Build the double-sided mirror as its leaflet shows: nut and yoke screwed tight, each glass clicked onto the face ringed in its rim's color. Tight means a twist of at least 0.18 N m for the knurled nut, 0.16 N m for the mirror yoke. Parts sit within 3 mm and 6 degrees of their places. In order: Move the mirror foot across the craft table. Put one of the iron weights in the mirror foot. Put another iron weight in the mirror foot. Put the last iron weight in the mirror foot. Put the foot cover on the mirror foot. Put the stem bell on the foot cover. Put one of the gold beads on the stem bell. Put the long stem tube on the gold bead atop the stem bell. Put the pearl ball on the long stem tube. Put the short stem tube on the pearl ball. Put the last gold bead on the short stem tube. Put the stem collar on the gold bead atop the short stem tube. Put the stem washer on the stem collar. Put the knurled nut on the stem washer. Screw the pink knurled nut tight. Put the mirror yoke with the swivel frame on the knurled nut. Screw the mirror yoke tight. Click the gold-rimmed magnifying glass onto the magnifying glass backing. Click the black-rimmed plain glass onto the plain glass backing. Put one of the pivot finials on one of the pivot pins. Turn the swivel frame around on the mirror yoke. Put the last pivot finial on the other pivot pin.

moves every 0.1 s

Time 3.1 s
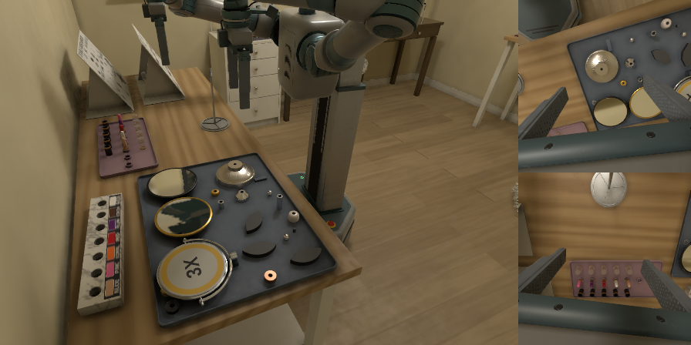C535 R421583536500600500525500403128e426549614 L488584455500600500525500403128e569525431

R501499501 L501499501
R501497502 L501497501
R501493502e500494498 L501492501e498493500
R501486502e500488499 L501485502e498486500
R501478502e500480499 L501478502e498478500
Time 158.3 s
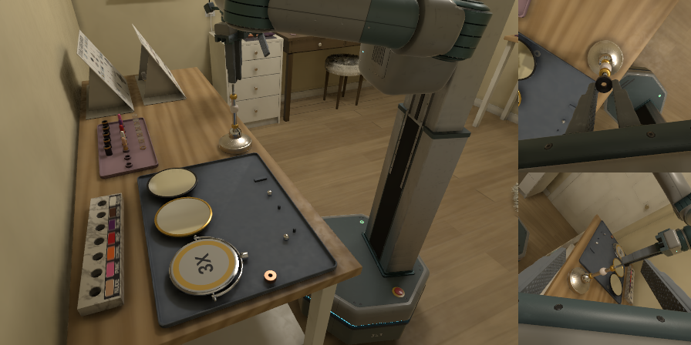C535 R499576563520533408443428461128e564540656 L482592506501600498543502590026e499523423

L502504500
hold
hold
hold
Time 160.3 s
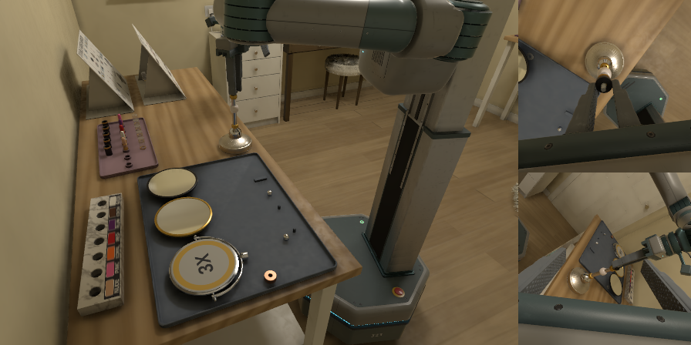C535 R499576563520533408443428461128e564540656 L482601506500600499543501590026e498528423

L501504499
hold
hold
hold
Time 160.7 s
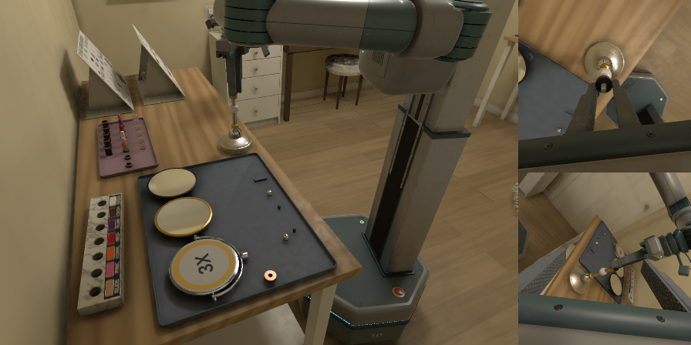C535 R499576563520533408443428461128e564540656 L482602506500600499543501590026e498529423

L501499499500500500516
hold
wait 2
L504499498
L515495493
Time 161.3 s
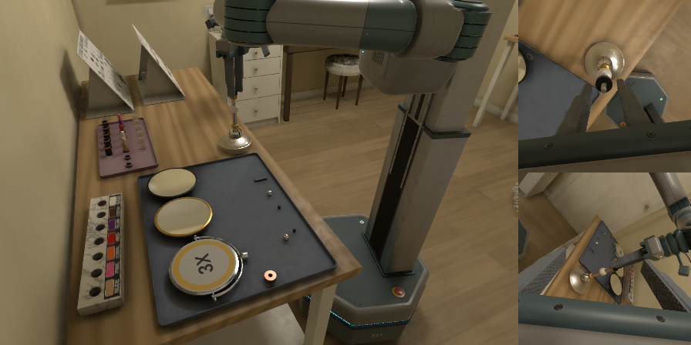C535 R499576563520533408443428461128e564540656 L482602506500600499543501590042e498529423

L527492486
L538495475
L538503465500499500495
L520516458500493499500
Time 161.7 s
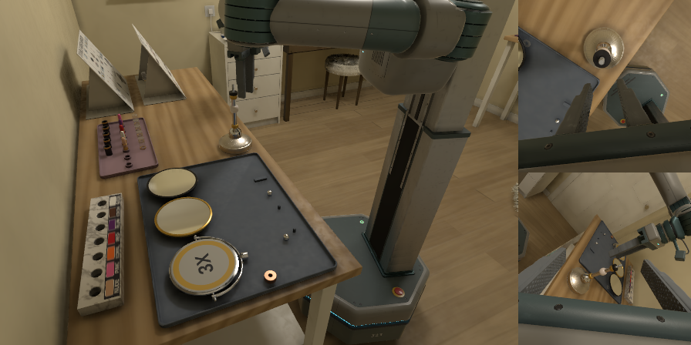C535 R499576563520533408443428461128e564540656 L492601499499600499543501590042e499528415

L497527455500485499488
L475534455500476499500
L463536457500469499491
L458535459500464500500
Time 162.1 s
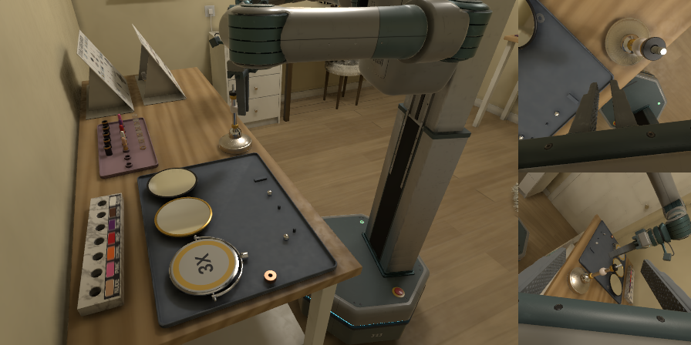C535 R499576563520533408443428461128e564540656 L487611485501600499521501598021e502535402

L457534459500461501495
L456533459500460501500
L456534459500460501500e507519483
L455534460500463501500
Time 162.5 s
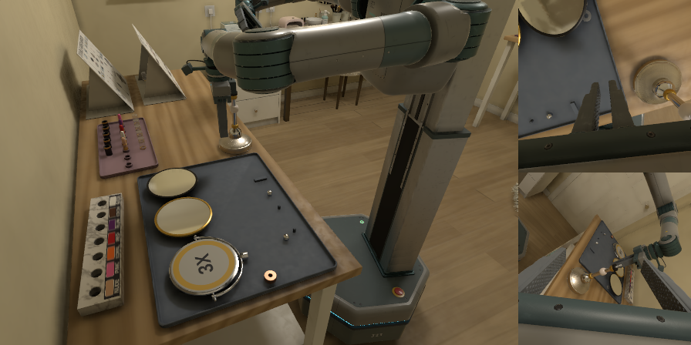C535 R499576563520534408443428461128e564540656 L472623471501600500475501597016e505542394

L456533462500467501500
L462531466500474501500
L470530472500482501500
L481528481500490502500
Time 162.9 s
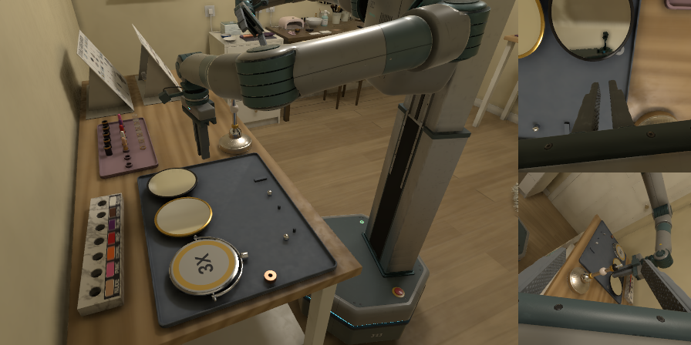C535 R499576563520534408443428461128e564540656 L458635459502600500444501583016e506549391

L490526490
L496517496
L500509499
hold
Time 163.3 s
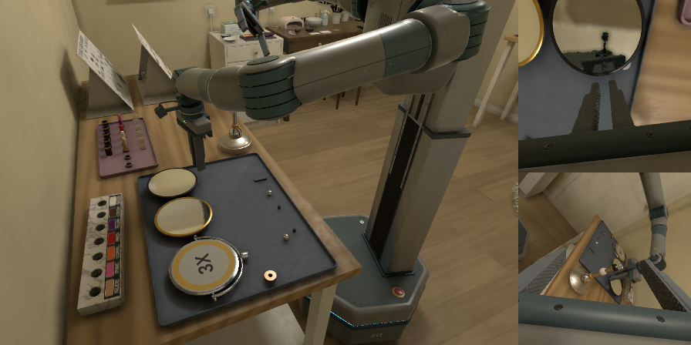C535 R499576563520533408443428461128e564540656 L456642457500600500441500581016e507553392

hold
L501499499500500500500
hold
hold
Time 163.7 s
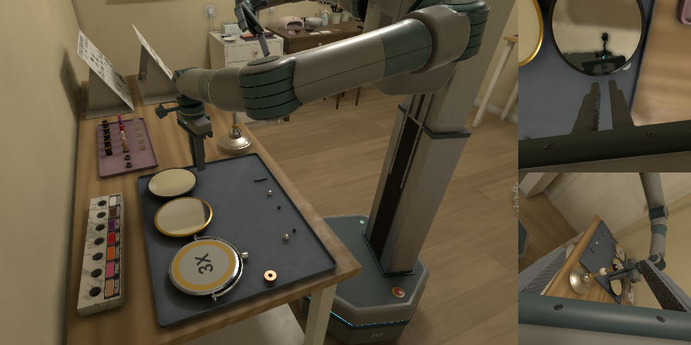C535 R499576563520533408443428461128e564540656 L456642457500600500441500581016e507553392

L500505500
L499510499
L497512498
L496509496
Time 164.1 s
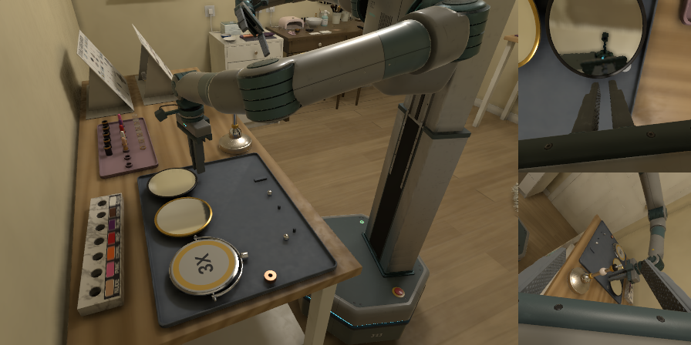C535 R499576563520533408443428461128e564540656 L455645457500600500441500581016e507555392

L494505494
L494502493
L492500493
L492499493
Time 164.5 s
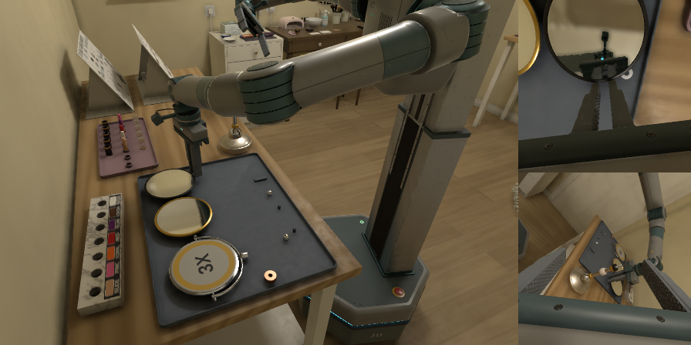C535 R499576563520533408443428461128e564540656 L453646455500600500441500581016e507556393

L492499494
L493499494
L496499495
L498499497
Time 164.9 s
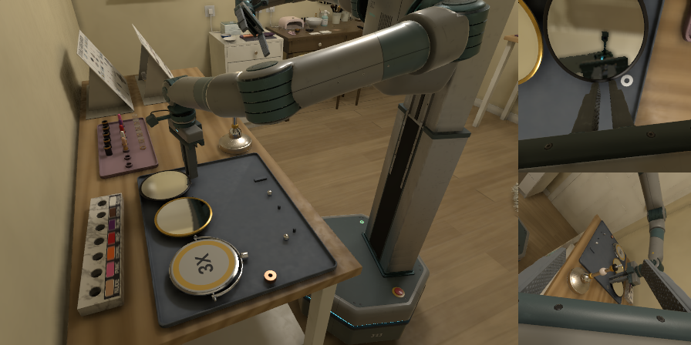C535 R499576563520533408443428461128e564540656 L450646453500600500441500581016e507556393

hold
hold
hold
L504495501
L506491504500498500504
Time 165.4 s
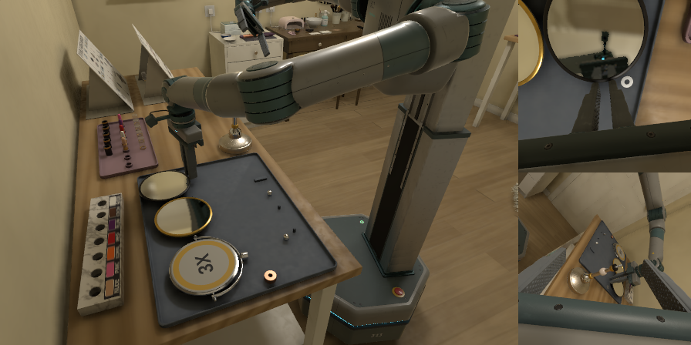C535 R499576563520533408443428461128e564540656 L450646453500600500441500581016e507556393

L503489507500490500500
L498491509500481500510
L493494510500471500500
L491496510500465500504
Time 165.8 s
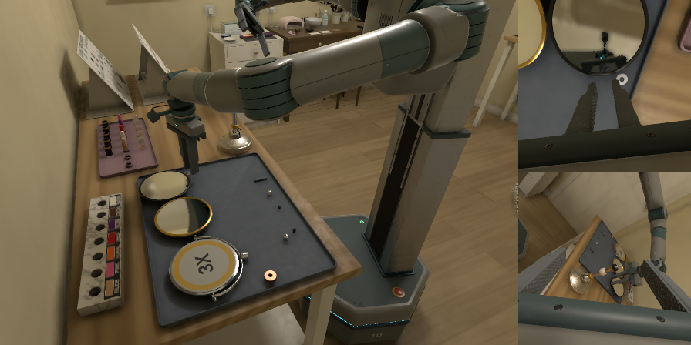C535 R499576563520533408443428461128e564540656 L449643456500600500427500569026e506554395

L490498510500461500500
L490498511500460501500
L491500509500463501500
L493503507500468501500
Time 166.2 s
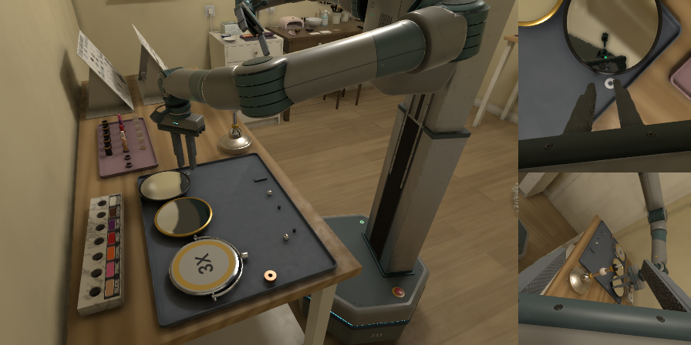C535 R499576563520533408443428461128e564540656 L445643459500600500404500529030e504555400

L496510505500478500500
L498516502
L499514501
hold
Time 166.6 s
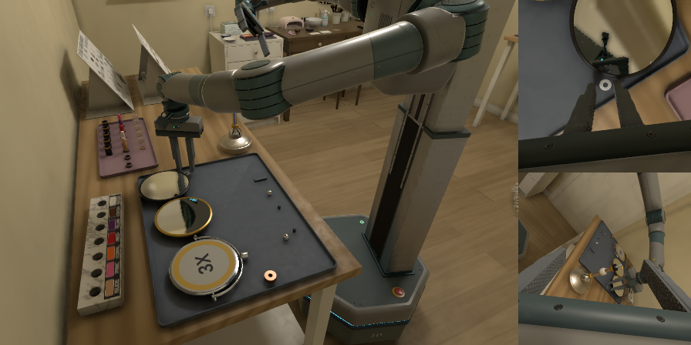C535 R499576563520533408443428461128e564540656 L444647461500600500400500510030e504559403

hold
hold
L502502499
L502505498
L502505498
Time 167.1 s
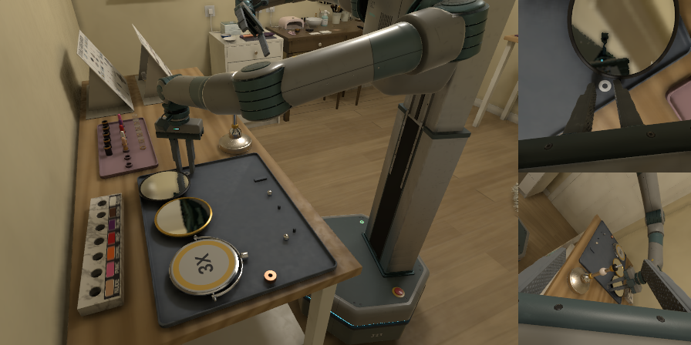C535 R499576563520533408443428461128e564540656 L444649461500600500401500510030e504559404

hold
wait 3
L501500500
L501501500
L501503500
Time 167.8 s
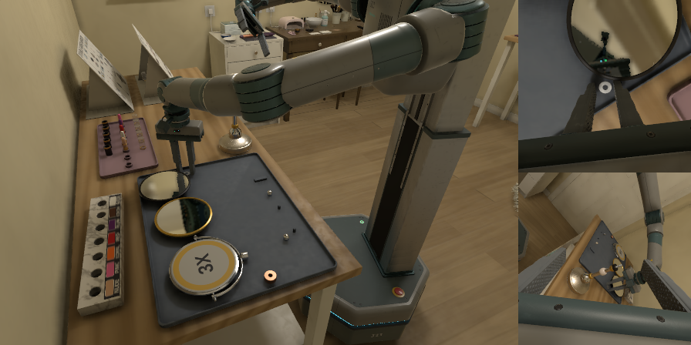C535 R499576563520533408443428461128e564540656 L444650461500600500401500510030e504560404

L501503499
L501503499
L501502499
hold
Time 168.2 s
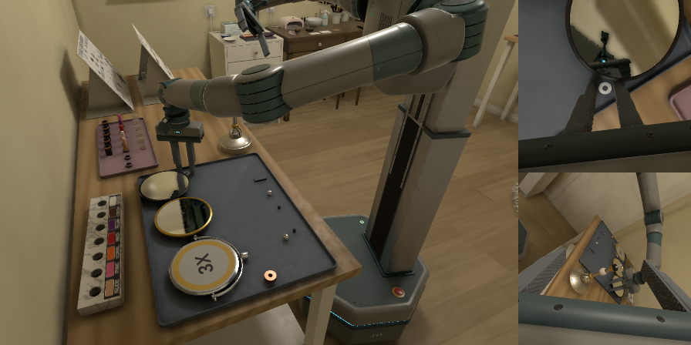C535 R499576563520533408443428461128e564540656 L444651461500600500401500510030e504561404

L501499499
hold
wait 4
L501499499500500501470
hold
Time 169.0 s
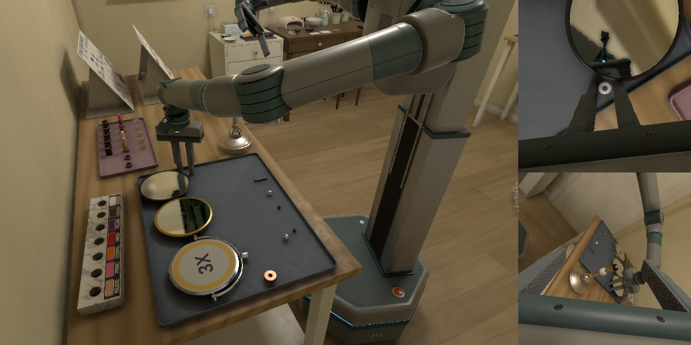C535 R499576563520533408443428461128e564540656 L444651461500600500401500510020e504561404

hold
hold
L502494500
L503485500
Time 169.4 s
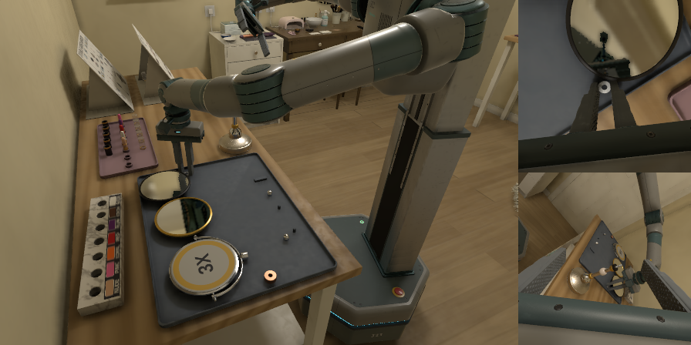C535 R499576563520533408443428461128e564540656 L444650461499600500401499510020e504560403

L503474501
L503467500
L504458502500505500500
L506449505500513499500
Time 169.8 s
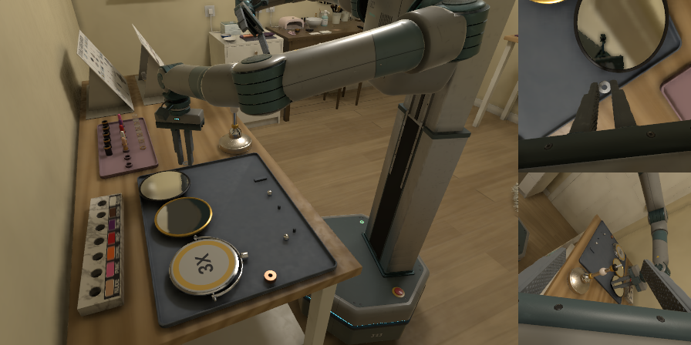C535 R499576563520533408443428461128e564540656 L445639462499600500401499513020e504555401

L511442512500524499500
L517442519500534499500
L523448526500542500500
L526455530500545500500
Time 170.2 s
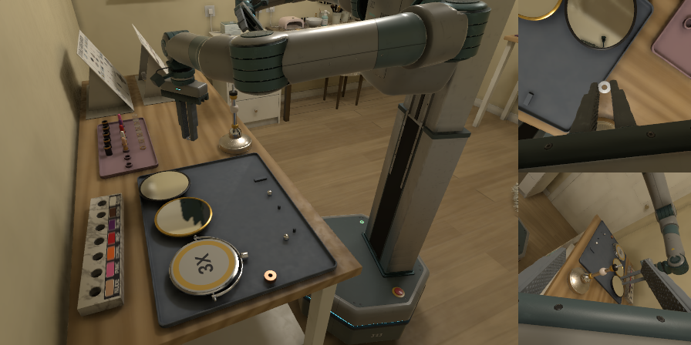C535 R499576563520533408443428461128e564540656 L450620468499600500414499551020e503544400

L528460531500546499500
L528463531499546499500
L528465531500546499500
L528465531500546500500
